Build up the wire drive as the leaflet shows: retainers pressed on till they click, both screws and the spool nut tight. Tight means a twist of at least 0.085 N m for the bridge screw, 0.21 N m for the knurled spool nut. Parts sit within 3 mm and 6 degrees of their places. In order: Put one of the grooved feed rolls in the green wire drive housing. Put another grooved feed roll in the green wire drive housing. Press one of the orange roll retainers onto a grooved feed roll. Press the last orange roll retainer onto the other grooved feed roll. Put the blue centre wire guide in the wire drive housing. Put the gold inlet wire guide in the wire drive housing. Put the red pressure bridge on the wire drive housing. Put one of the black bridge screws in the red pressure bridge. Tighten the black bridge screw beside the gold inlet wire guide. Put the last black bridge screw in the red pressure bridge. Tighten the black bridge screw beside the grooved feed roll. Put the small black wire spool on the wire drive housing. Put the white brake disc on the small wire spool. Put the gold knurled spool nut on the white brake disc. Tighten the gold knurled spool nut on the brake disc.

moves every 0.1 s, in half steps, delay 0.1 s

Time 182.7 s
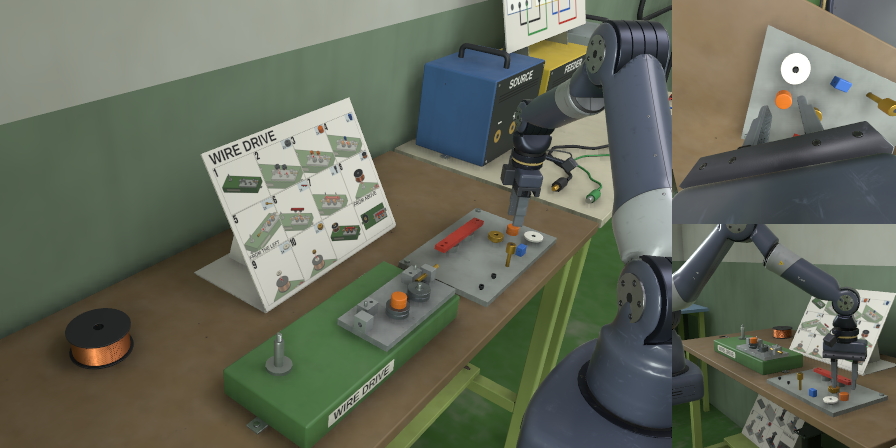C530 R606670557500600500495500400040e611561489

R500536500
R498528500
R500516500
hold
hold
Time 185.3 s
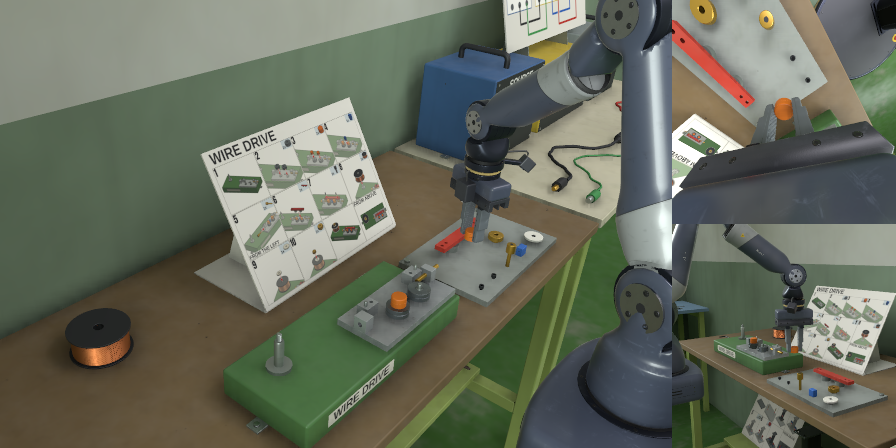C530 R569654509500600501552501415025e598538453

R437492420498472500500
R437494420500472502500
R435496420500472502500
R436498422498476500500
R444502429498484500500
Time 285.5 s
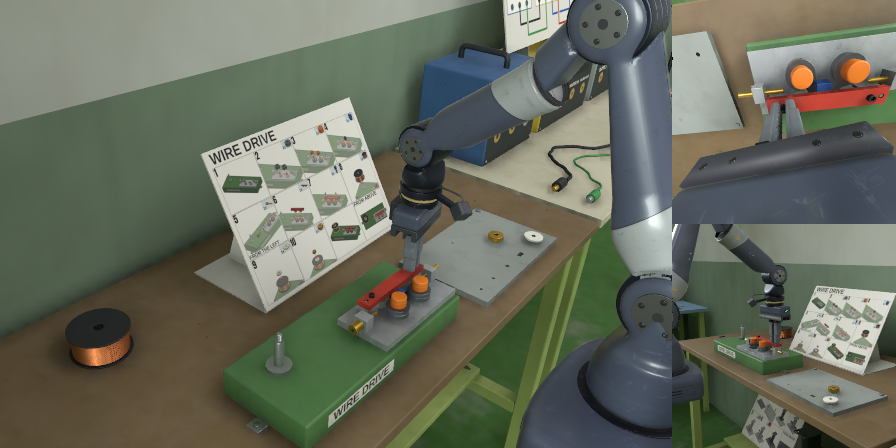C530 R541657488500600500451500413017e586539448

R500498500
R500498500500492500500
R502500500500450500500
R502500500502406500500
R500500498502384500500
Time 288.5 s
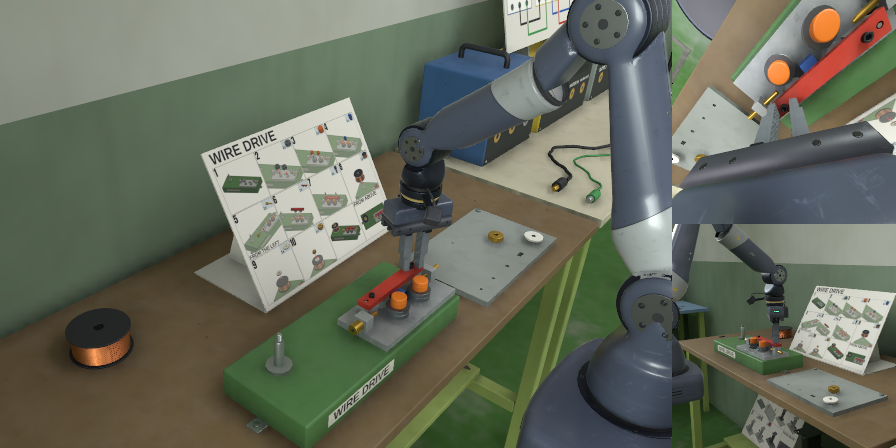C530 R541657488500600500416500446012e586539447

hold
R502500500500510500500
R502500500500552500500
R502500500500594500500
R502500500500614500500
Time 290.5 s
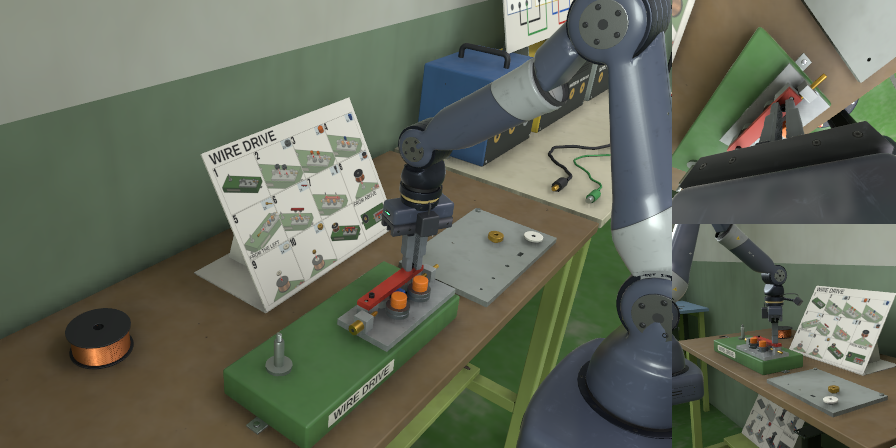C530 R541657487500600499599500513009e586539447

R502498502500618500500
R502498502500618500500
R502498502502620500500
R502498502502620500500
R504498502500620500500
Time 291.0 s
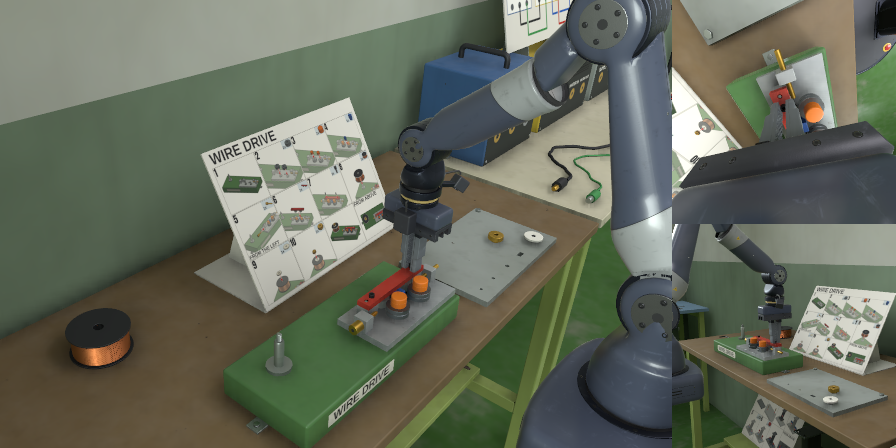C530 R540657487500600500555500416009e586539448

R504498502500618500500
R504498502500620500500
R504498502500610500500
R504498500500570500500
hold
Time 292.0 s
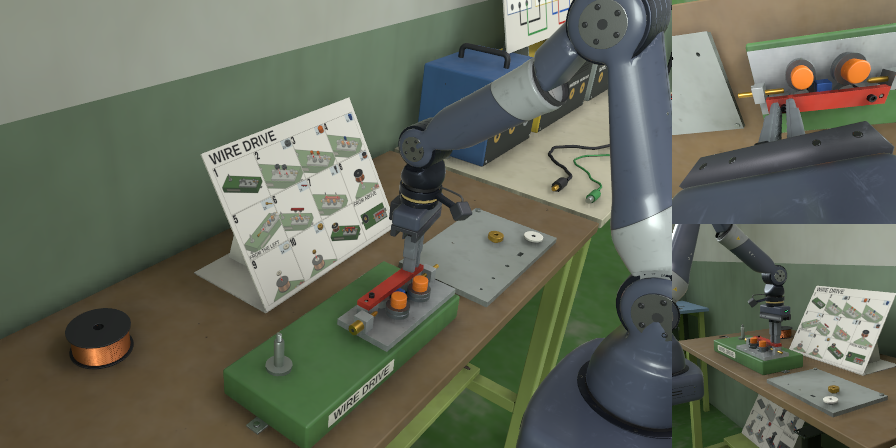C530 R541657488500600500450500413019e586539448

hold
R500500500500472500500
R500500500500424500500
R502500500500392500500
R502498500500382500500
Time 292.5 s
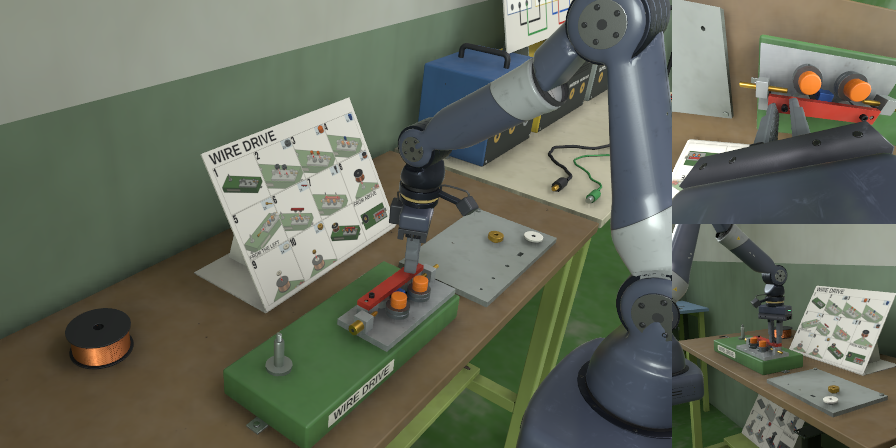C530 R541657488500600500496500400019e586540448

R502498500500382502500
R500498500500382502500
R502500498500380500500
R502500498500380500500
R502500500500382500500
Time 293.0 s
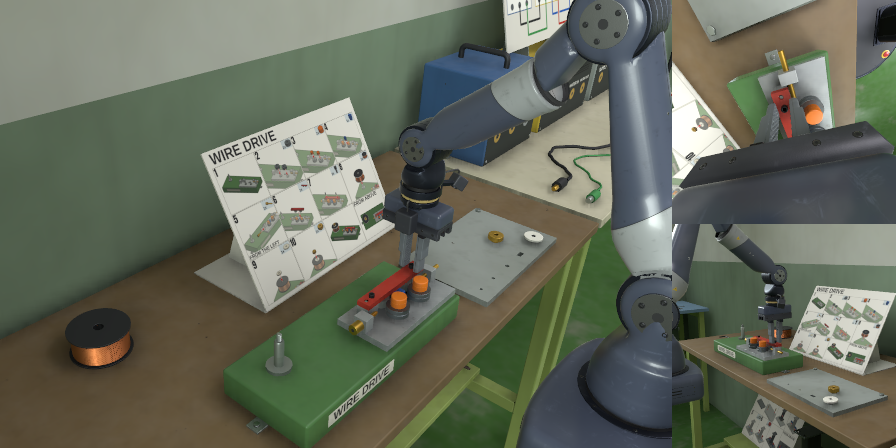C530 R541657488500600500588500453019e586539448

R502498500500380500500
R500498500500378500500
R500500500500380500500
R502500500500382500500
R502498500500382500500
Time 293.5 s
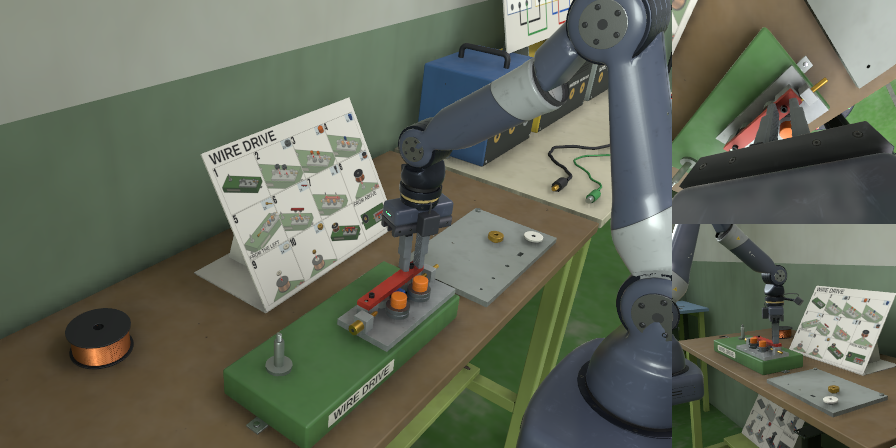C530 R541657488500600500581500559019e586540448

R502498498500380500500
R502498498500380500500
R502498500500378500500
R500500500500380500500
R500500500500382500500
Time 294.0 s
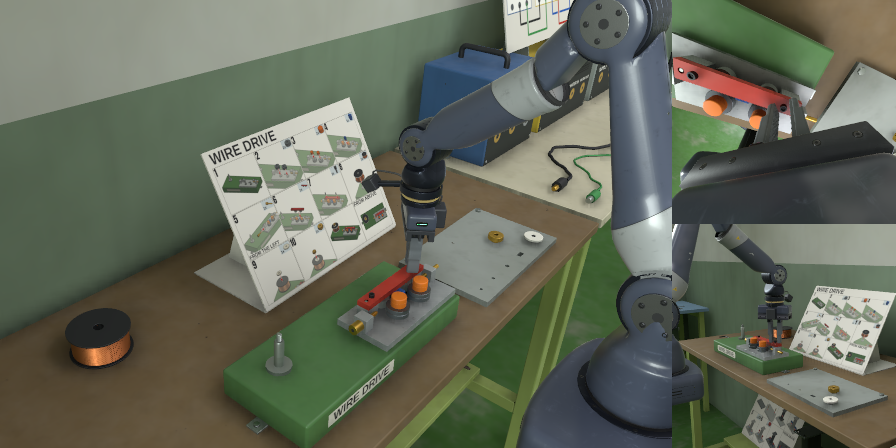C530 R541657488500600500481500598019e586539448

R502498500500380500500
R502498500500380500500
R502500500500380500500
R502500500500380500500
R502498500500382502500
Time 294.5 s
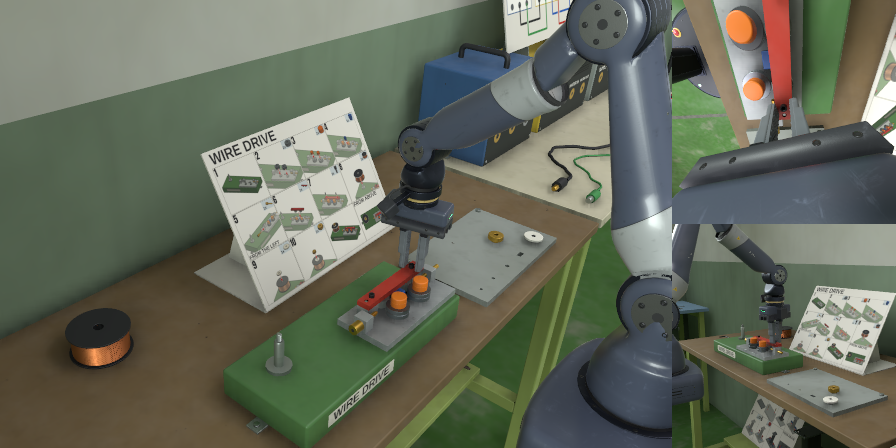C530 R541657488500600500403500525019e586540448

R502498498500380502500
R502498498502382500500
R500500500502408500482
R500500500500454500500
hold
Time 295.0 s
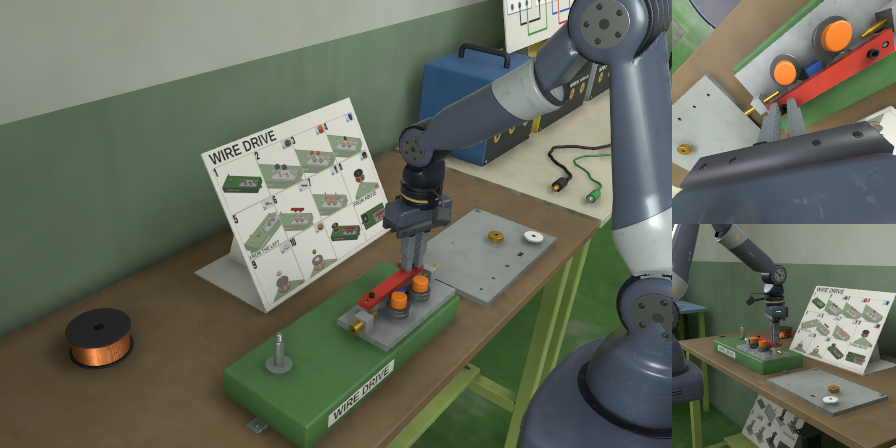C530 R541657488500600500418500442010e586539447

R502498500500500500500
R502498500500526500500
R502500500500574500500
R502500500500610500500
R502500500500618500500
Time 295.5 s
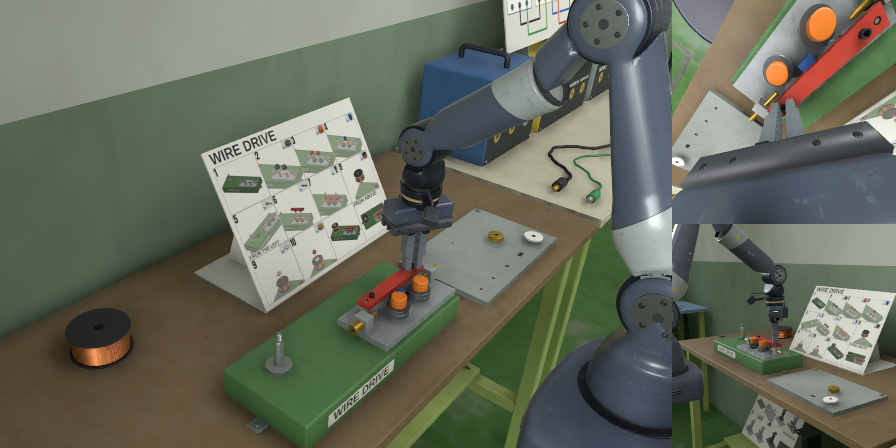C530 R541657488500600500401500486009e586539447

R502500500500620500500
R502500500500618500500
R502500500500620500500
R502500500500620500500
R502500500500622500500
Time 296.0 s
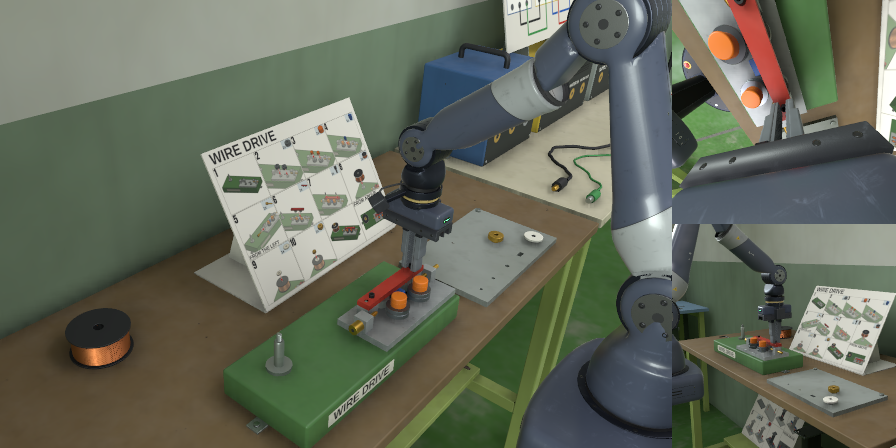C530 R541657488500600500444500583009e586539447

R502500500500620500500
R502500502500620500500
R502500502500620500500
R502500502500620500500
R502500502500618500500
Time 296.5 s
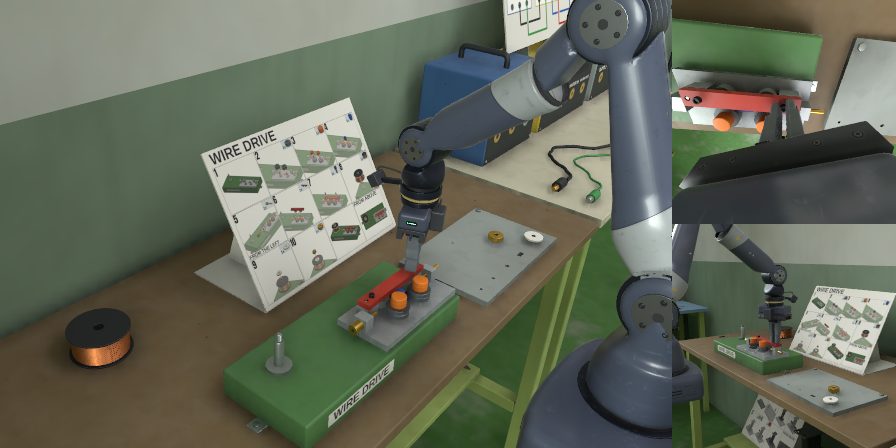C530 R541657488500600500551500586009e586539448

R502500500500618500500
R502500500502620500500
R502500500502620500500
R502500500500618500500
R502500502500618500500
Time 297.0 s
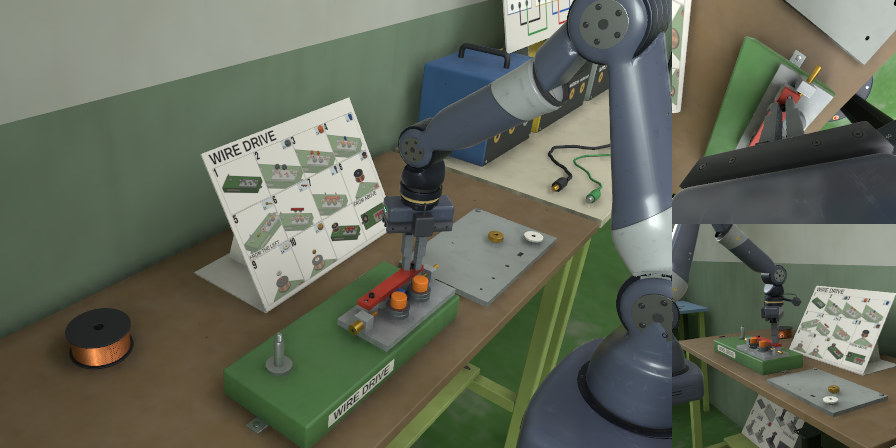C530 R541657488500600500600500492009e586539447

R502500502500620500500
R502500500500620500500
R502500500500622500500
R502500500500620500500
R502500500500620500500
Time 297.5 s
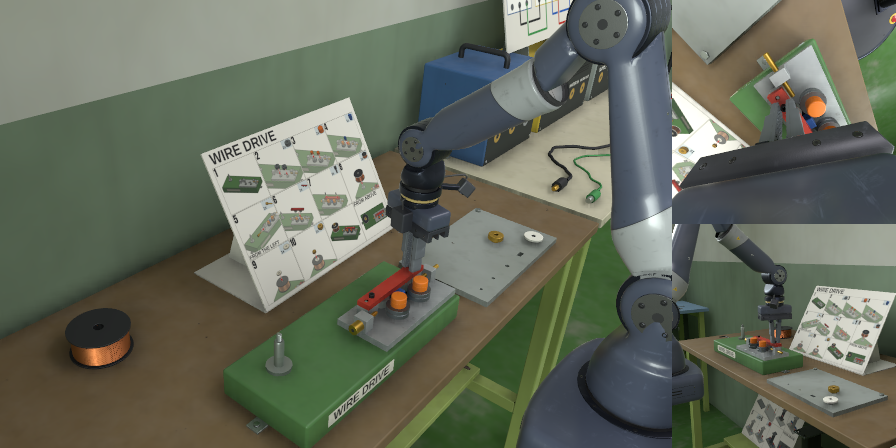C530 R541657488500600500535500406009e586539448

R502500500500620500500
R502498500500620500500
R502498500500590500500
R502498500500544500500
hold
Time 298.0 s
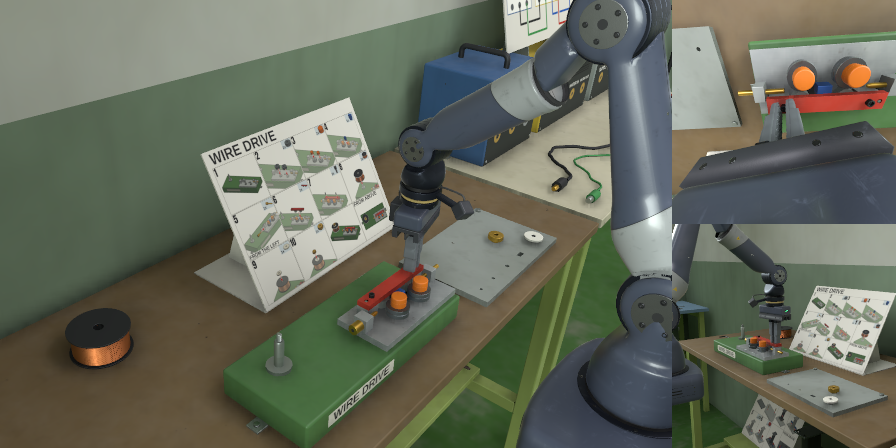C530 R541657488500600500451500413009e586539448

hold
R502498500500500500514
R502498500500500500509
hold
hold
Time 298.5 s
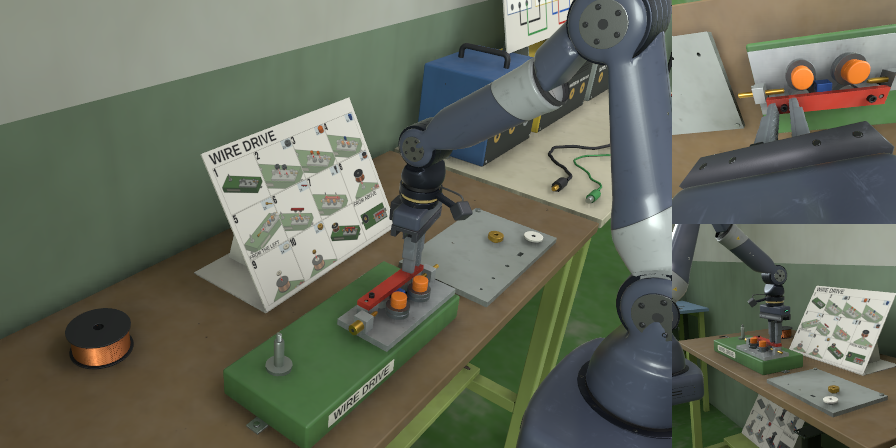C530 R541657488500600500451500413018e586539448

R502500500500492500500
R502500500500450500500
R502500500500404500500
R500500500500386500500
R500498500500382500500
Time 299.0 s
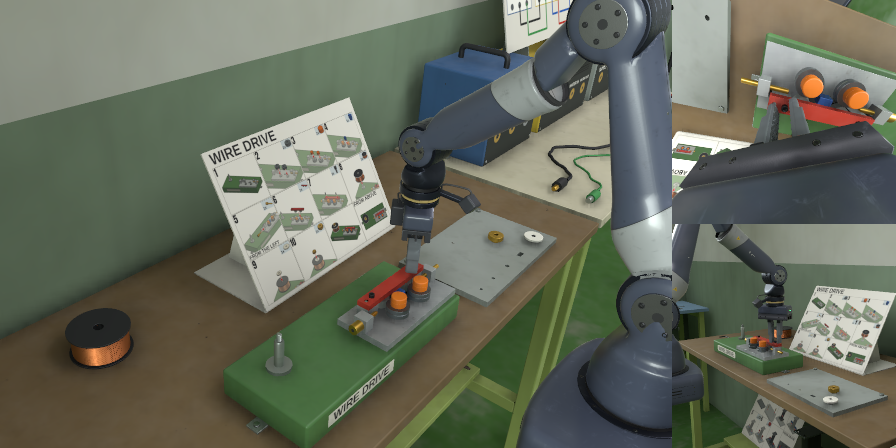C530 R541657488500600500507500400018e586540448

R502498500500380500500
R502498498500382502500
R502500498500382502500
R502500500500380500500
R502500500500380500500
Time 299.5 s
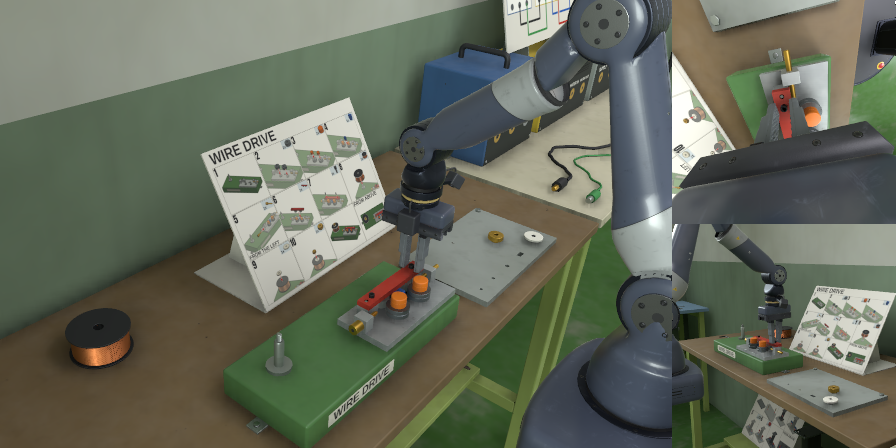C530 R541657488500600500593500463018e586539448

R500498500500380500500
R502498500500382500500
R502500500500382500500
R502500500500380500500
R500498500500382500500
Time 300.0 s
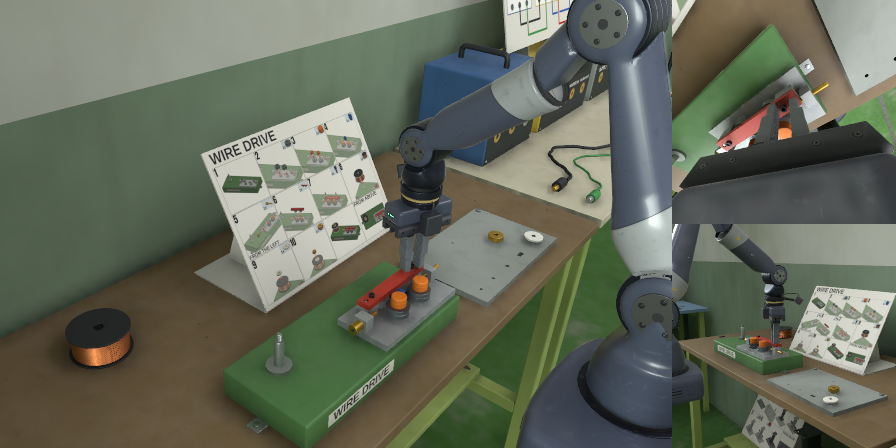C530 R541657488500600500573500568018e586540448

R500498500500380500500
R502498500500380500500
R502500498500380500500
R502500498500380500500
R502498500500382500500
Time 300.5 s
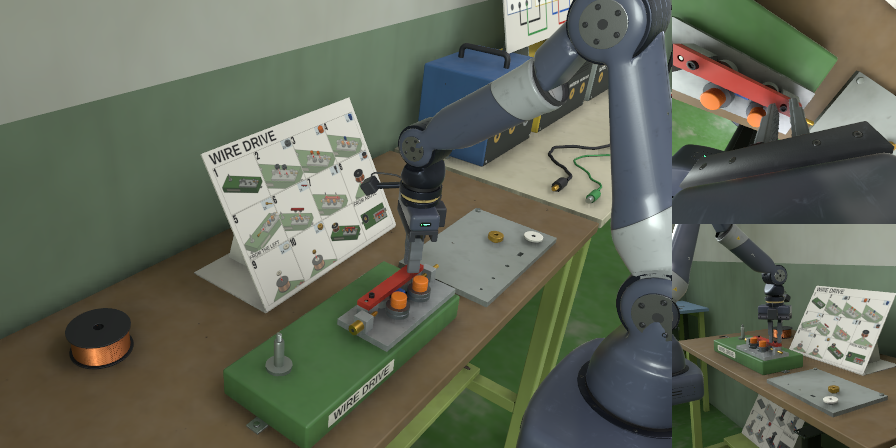C530 R541657488500600500470500595018e586540448

R502498500500382500500
R502498500500382502500
R502500500500382502500
R502500500502380500500
R500500500502378500500
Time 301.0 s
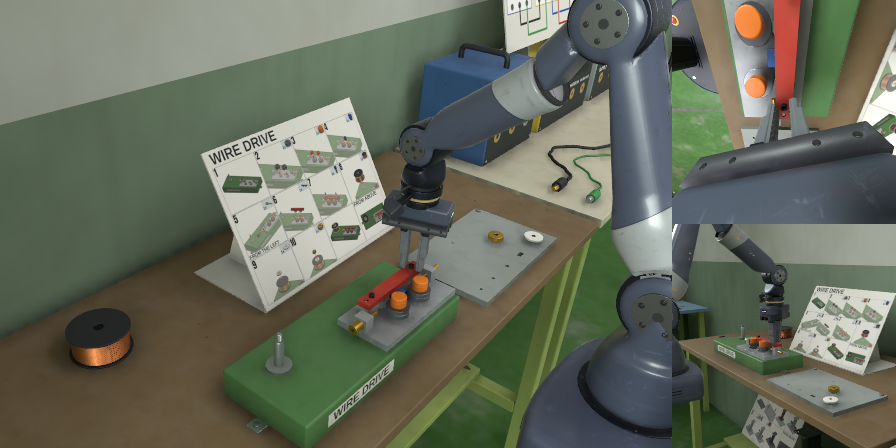C530 R541657488500600500401500514018e587539448

R500498500500380500500
R502498500500388500482
R502498500500432500500
R502500500500474500500
hold
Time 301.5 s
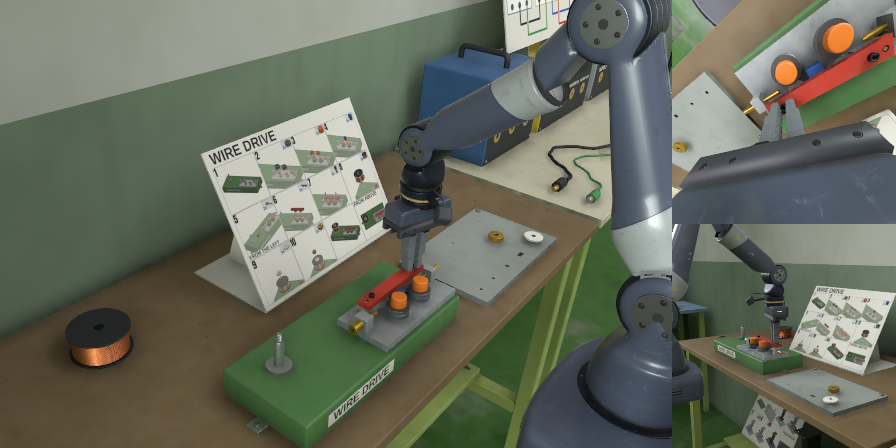C530 R541657488500600500419500442009e586539447

R502500500500510500500
R502500500500552500500
R502500500500596500500
R502500500500616500500
R502500500500616500500
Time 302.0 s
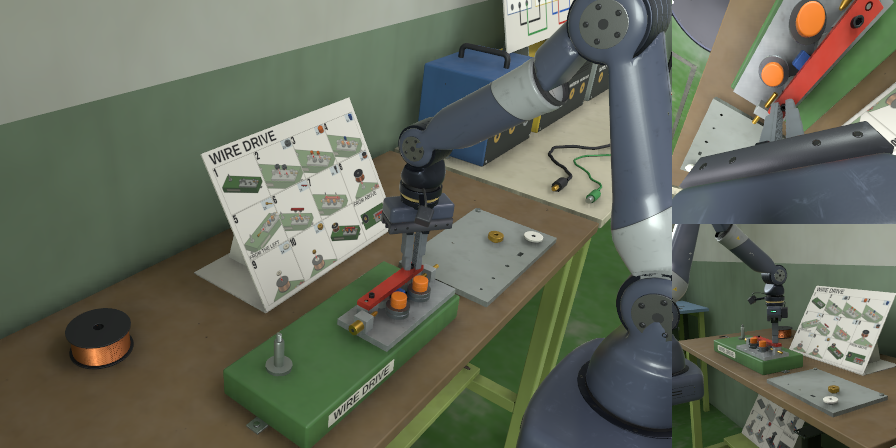C530 R541657488500600500400500497009e586539447

R502500500500618500500
R502500500500620500500
R502500500500620500500
R502500500500620500500
R500500500500618500500
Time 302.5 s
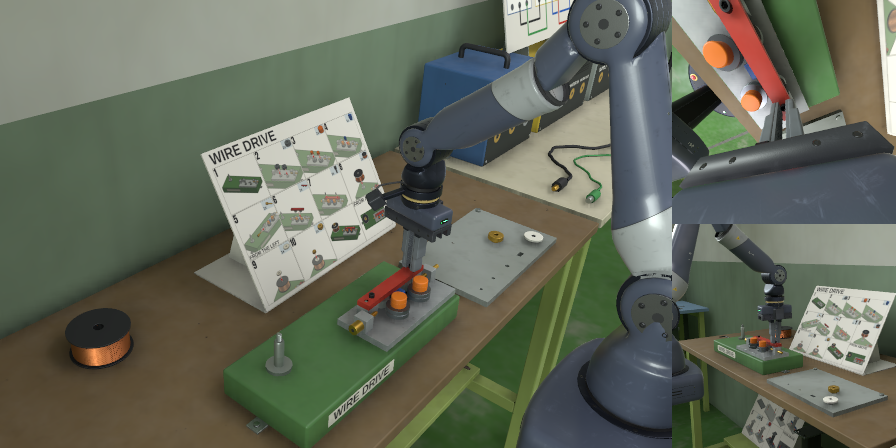C530 R541657488500600500454500589009e587539447

R500500500500620500500
R500500500500620500500
R502500500500620500500
R502500500500618500500
R502500502500622500500
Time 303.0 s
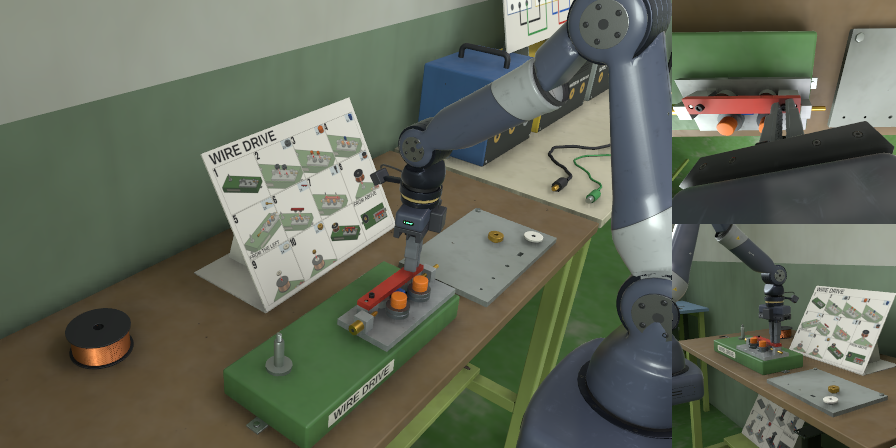C530 R541657488500600500560500580009e586539447

R500500502500622500500
R500500502500618500500
R502500502502620500500
R502500502502618500500
R502500502502620500500
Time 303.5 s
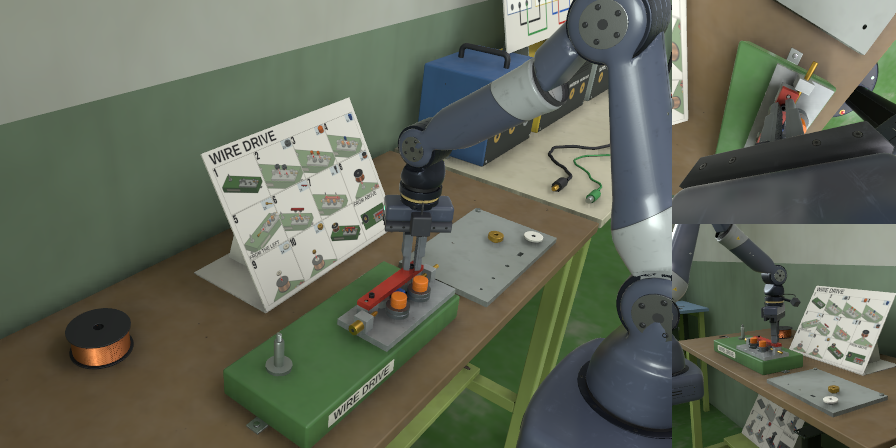C530 R541657487500600500598500481009e586539448

R502500502500620500500
R502500502500620500500
R502500502502618500500
R502500502502618500500
R502500502500620500500
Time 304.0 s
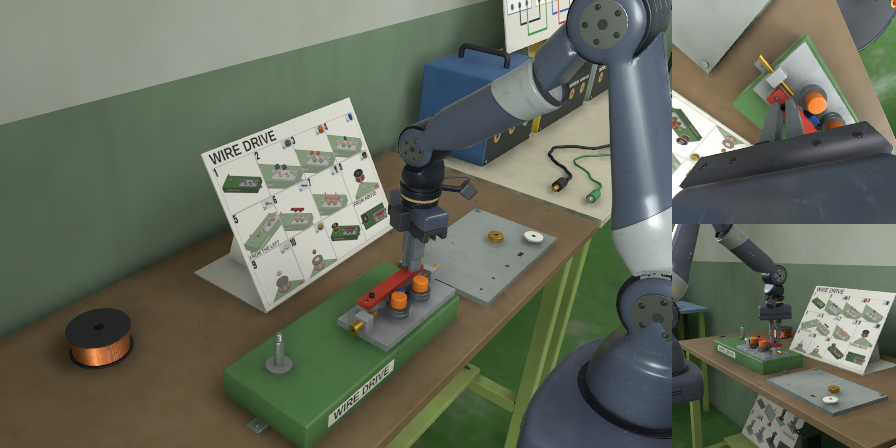C530 R540657488500600500525500403009e586539448

R502500502500620500500
R504500500500610500500
R504500500500570500500
R504500500500526500500
hold
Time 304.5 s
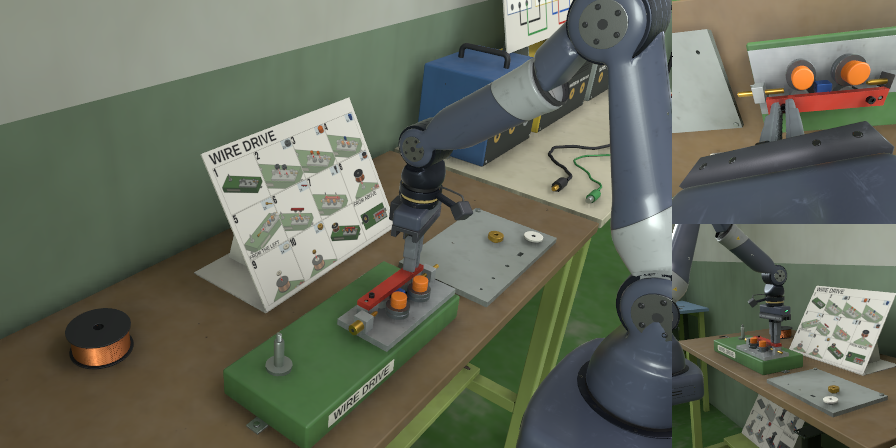C530 R540657488500600500450499413009e586539448

hold
R502500500500498500514
R502500500500498498510
hold
R502498500
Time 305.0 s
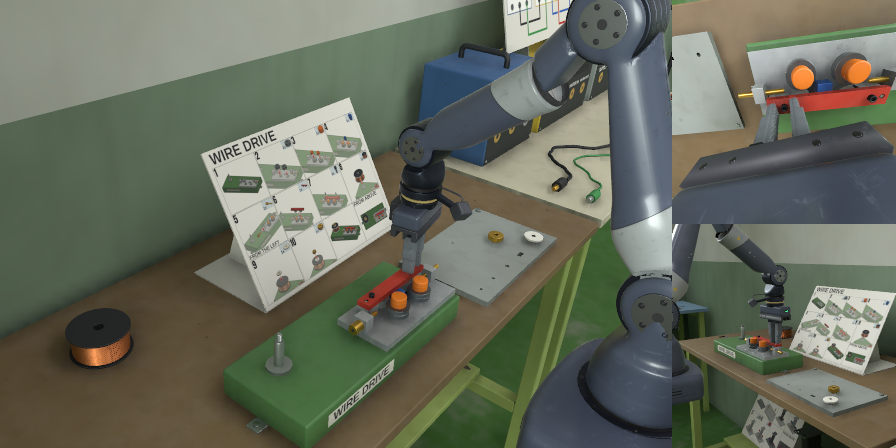C530 R541657488500600500451500413019e586540448

R502498500500492502500
R502498500500450502500
R502500498502404500500
R502500498502384500500
R502498500500382500500
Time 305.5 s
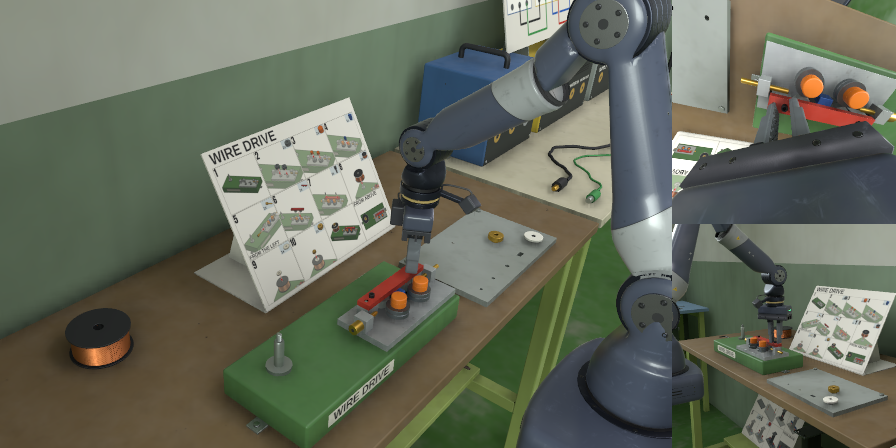C530 R541657488500600500508500400019e587539447

R502498500500382500500
R500500500500380500500
R500500500500380500500
R502498500500380500500
R502498500500382500500
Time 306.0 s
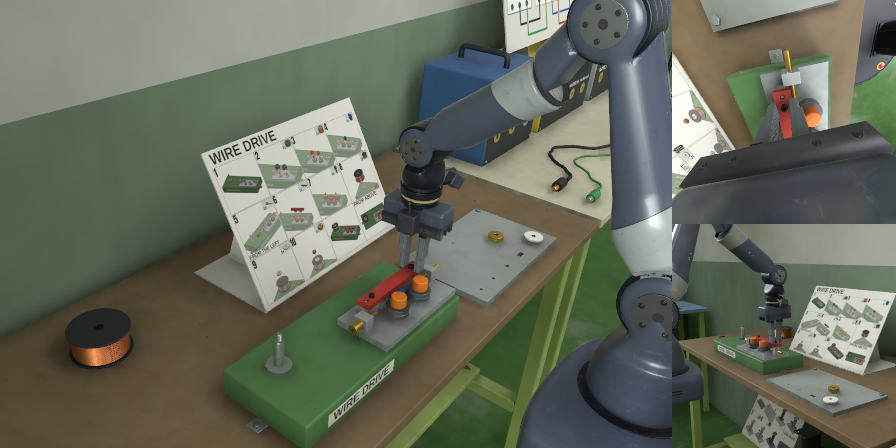C530 R541657488500600500593500463019e587539447

R502498498500382500500
R500498500500380500500
R502498500500380500500
R502500500500380500500
R502500500500380500500
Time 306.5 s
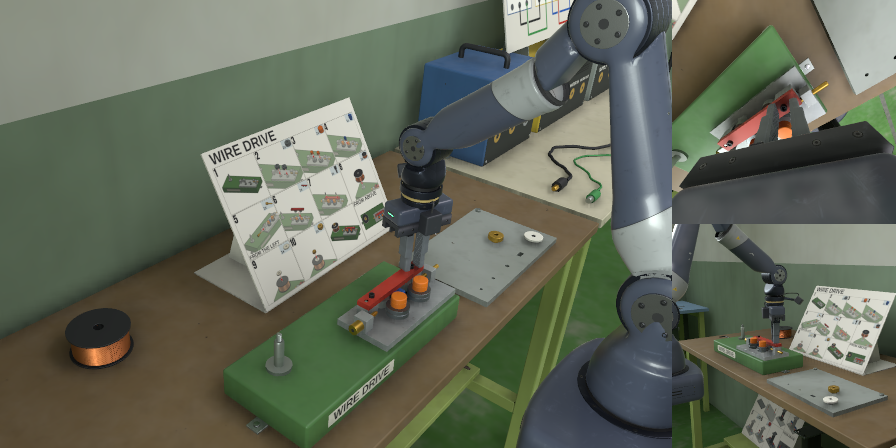C530 R541657488500600500574500567019e587539447

R500498500500380500500
R500498500502380500500
R502500498502380500500
R502500498500382500500
R502498500500382500500
